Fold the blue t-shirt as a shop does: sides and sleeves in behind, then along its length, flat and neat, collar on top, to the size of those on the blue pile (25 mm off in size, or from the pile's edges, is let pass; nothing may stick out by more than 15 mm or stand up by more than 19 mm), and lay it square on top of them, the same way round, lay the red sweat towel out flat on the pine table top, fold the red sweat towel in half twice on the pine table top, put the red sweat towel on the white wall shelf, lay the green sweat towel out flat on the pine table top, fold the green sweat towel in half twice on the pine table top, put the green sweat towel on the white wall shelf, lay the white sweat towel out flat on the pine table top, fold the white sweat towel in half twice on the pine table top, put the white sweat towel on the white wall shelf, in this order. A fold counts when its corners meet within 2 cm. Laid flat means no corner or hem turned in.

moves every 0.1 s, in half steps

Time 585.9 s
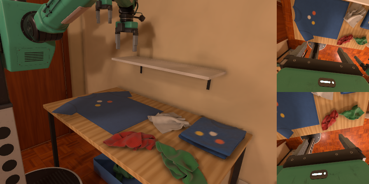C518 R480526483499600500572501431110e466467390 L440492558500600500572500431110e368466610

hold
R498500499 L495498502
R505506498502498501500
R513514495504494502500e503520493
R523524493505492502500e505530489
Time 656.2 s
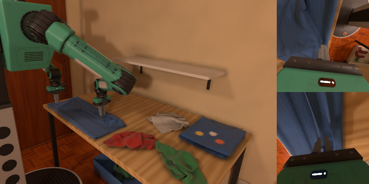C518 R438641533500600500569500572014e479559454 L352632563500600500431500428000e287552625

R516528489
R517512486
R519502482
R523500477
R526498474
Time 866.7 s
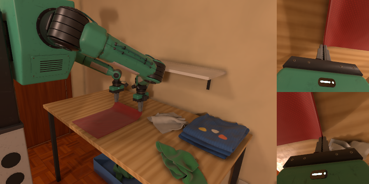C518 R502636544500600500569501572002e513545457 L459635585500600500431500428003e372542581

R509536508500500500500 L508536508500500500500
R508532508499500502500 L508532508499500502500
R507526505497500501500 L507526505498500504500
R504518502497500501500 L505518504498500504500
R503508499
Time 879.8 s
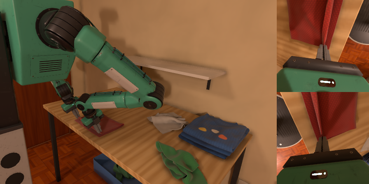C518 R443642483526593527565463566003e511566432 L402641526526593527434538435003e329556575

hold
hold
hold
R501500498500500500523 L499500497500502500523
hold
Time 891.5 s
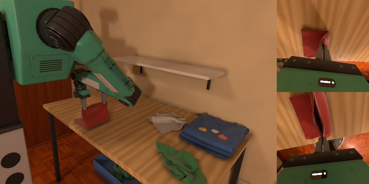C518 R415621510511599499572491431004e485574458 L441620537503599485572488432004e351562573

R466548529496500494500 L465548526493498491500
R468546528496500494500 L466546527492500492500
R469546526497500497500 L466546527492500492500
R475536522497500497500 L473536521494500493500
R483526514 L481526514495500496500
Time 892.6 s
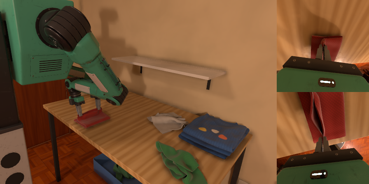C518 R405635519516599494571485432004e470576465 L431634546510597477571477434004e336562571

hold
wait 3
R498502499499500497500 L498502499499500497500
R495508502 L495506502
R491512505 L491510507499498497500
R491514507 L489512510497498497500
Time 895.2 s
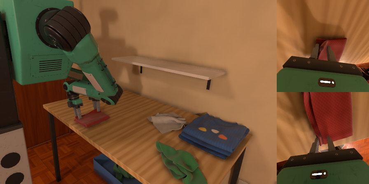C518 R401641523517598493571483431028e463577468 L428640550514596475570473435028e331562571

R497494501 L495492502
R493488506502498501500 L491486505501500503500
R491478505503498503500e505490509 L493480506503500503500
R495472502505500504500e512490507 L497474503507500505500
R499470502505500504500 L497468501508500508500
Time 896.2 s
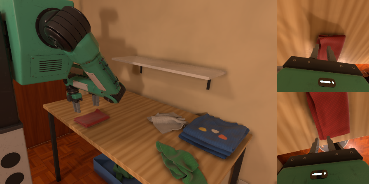C518 R399631524513599498572489431028e467575469 L426630552506598482572483432028e332559574

R501498498
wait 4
L502498496
hold
hold
hold
R504502495503500503505
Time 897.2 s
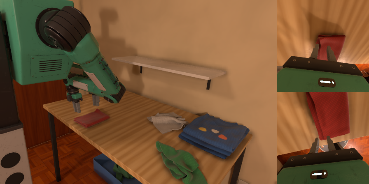C518 R399631524513599497572489431028e467575469 L426630552506598481572483432028e332559574

R508506492504500506500
R513512490506500507497
R513516490507500509500
R511520490509500510500
R508518491509500510500
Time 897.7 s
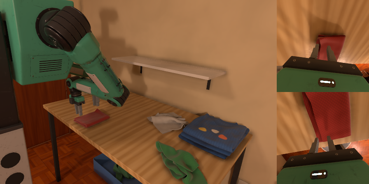C518 R402635523505600503572498431030e472577463 L426630552506598481572483432028e332559574

R508520492507500509500
R505520493506500507500
R502522495507500505500
R502522496507498505500
R502520496
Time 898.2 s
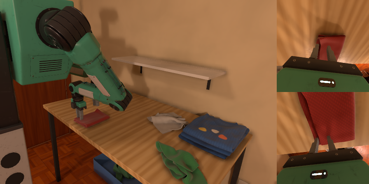C518 R403641522499600509572507431030e476580457 L426630552506598481572483432028e332559574

R502514496501500503500e503500497
R501508498
R501504498502500501500
hold
hold
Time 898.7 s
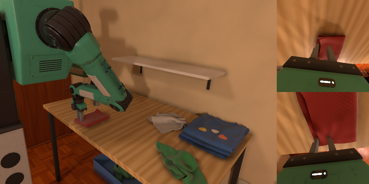C518 R403643522497599510572509431030e476580456 L426630552506598482572483432028e332559574

R501502498500500500492
hold
hold
R501502498500500500492
hold
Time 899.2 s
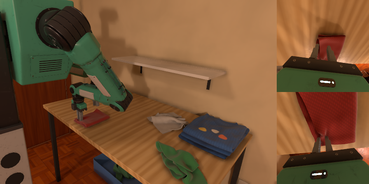C518 R403643522497600509572508431016e476580456 L426630552506598481572483432028e332559574

R502502496500500500493
hold
R502502496500500500496
hold
R502504496500500500497
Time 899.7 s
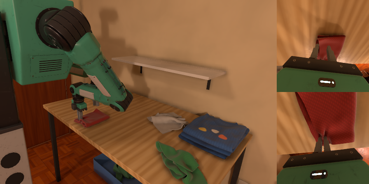C518 R403643522497599510572509431006e476580456 L426630552506598482572483432028e332559574

hold
R502506496
hold
R502506496498500499497
hold
R502506495
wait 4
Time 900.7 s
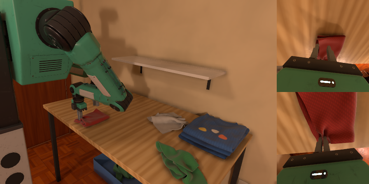C518 R403643522497599510572509431005e476580456 L426630552506598481572483432028e332559574

R502498496497500497500
R500490496496500494500
R499484497494500493500
R496482498493500495500
R498488499
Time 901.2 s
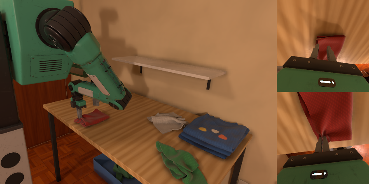C518 R403639522501600506573504431003e475579459 L426630552506598481572483432028e332559574

hold
hold
hold
R498498499499500497500
R495498502497500497500
R489500504494502493500
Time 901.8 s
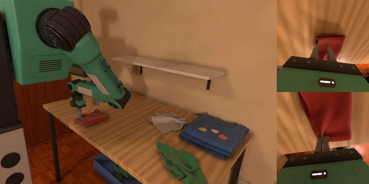C518 R402639522502600505573502431003e473579460 L426630552506598482572483432028e332559574

R489500506493502491500
R487500505491500490500
R489500504492500492500
R489498504493500495500
R493498501495500496500
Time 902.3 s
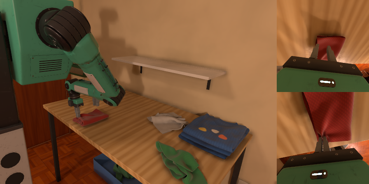C518 R399640525510600498572491431003e466578466 L426630552506598481572483432028e332559574

R496498500497500497500
hold
hold
hold
R501498498500500500514
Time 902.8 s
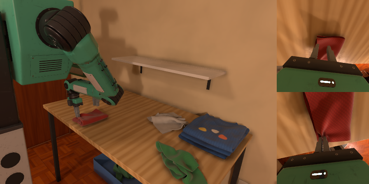C518 R399640525511599496572489431003e464577467 L426630552506598481572483432028e332559574

R501500498500500500511
hold
hold
hold
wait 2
R498494499
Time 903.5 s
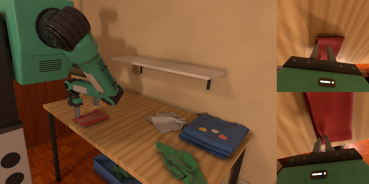C518 R399640525511599496572489431014e464577467 L426630552506598481572483432028e332559574

R496490500
R496484500e502490512
R497480501
R499478502502500501500
R498478499
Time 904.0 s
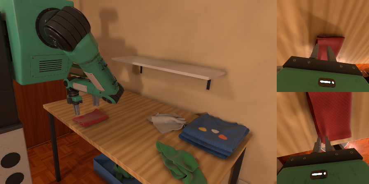C518 R398636526511599497572490431014e465576469 L426630552506598481572483432028e332559574

R499480497
R499480497502500501500
R501482498
R502486496
hold
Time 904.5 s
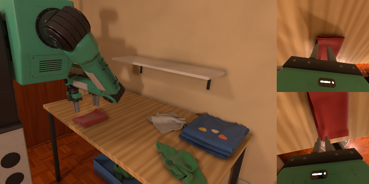C518 R398631526510599498572491431014e466575469 L426630552506598481572483432028e332559574

hold
R500498500
hold
hold
hold
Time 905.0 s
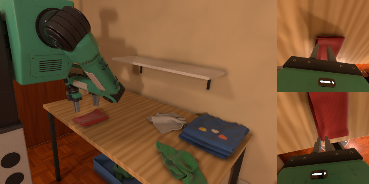C518 R398631526510599497572491431014e466575469 L426630552506598481572483432028e332559574

R505498498501500503540 L490490509501506498516
R513498499501502503540 L480480522503516497500
R520498500501502503535 L469470537504526495500
R525498502500502504500 L460464546504534495500
R527498503500502504500 L458464547507536494500
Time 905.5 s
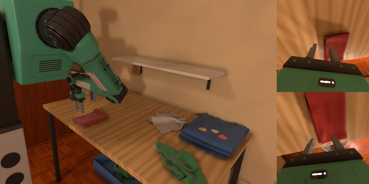C518 R403631527507600498571493430062e469575467 L419623561506598484555483418044e325552576

R524498504502502505500 L458464545507536494500
R523498501503504503500 L460466541505536493500e462454512
R522498501501504503500 L462470536504536495500
R522500501501502503500 L463472534506538496500
R522500501501502503500 L463476530505538498500
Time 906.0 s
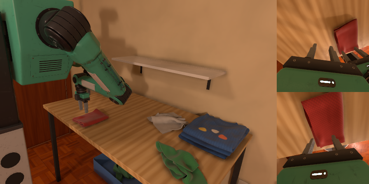C518 R409631528504600499570496428062e475575464 L408615572506599487522486403044e315541579

R519500502 L464476528506536501500
R519500502 L462476527506536501500
R518500499501500503500 L464478523504538500500
R518502499 L464478522504538500500
R517502501 L463478519506536501500
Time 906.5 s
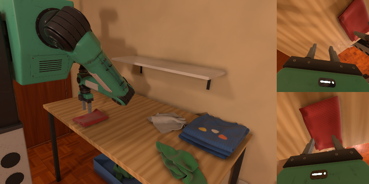C518 R414632529502600499569498428062e478575462 L398610580502600491487491401044e307533579

R517502501500502500500 L462480516507536499500
R515502500e512494498 L463482514505538498500
R515504500501502503500e512494497 L464484513504536500500
R515504500 L466484509506536501500
R513504499 L466486507506538501500
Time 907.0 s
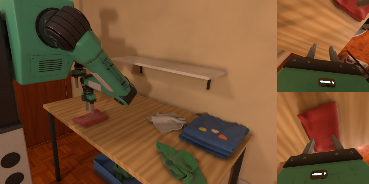C518 R418633529501600499568499427062e481574461 L388605584500600496453497412044e300526577

R513504499502502501500 L465488505504538500500
R512504498 L467490501504534500500
R508504497 L473492497504528500500
R505502498 L482494496504520500500
L493496497502512501500
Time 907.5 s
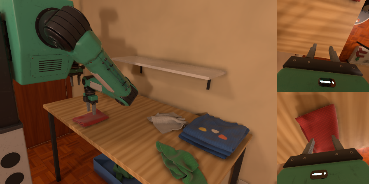C518 R420634530501600500568500426062e482574460 L381604584500600500432500427044e293520574

R501500498
R501500498 L501498498500500500500
L499498497
R499498497499500502492
R499502497
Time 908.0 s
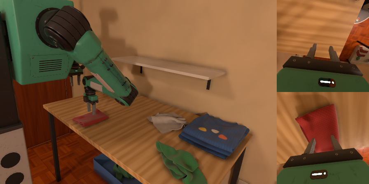C518 R420635530500600500568500426054e482574460 L381604584500600500431500428044e293520574

R502508496500498500496
R502514496501494498500
R501518498500494500500
R499520497502494501500
R499520497502494501500
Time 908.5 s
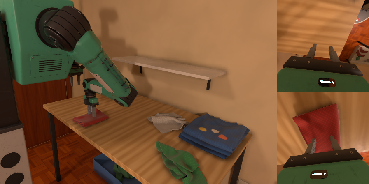C518 R420640530500600500571500430050e482575459 L381604584500600500431500428044e293520574

R501520498500496500500
R501518498500498500500
R499516497500498500500
R499510497
R502506496
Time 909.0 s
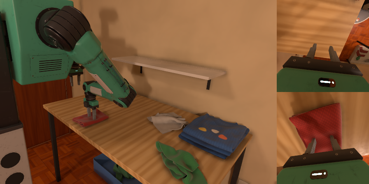C518 R420643530500600500572500431050e480576459 L381604584500600500431500428044e293520574

hold
hold
R499504497500492500500
R496504498500482500500
R495502498500472500500
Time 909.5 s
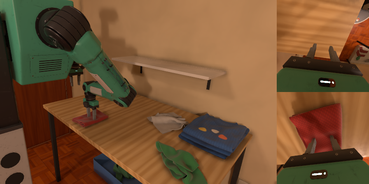C518 R420644530500600500578500438050e481576459 L381604584500600500431500428044e293520574

R492502499500464500500e503484519
R488502497500462500500e504482521
R488502497498462499500
R486502496498460499500
R486502496500460500500
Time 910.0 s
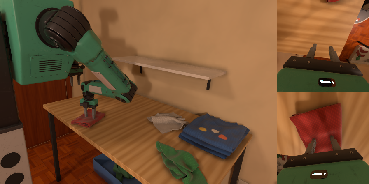C518 R417643530501600500595499469050e481572464 L381604584500600500431500428044e293520574

R485504494499460502500
R485502494499460502500
R485502494500460500500
R484502493500460500500
R482502492500460500500
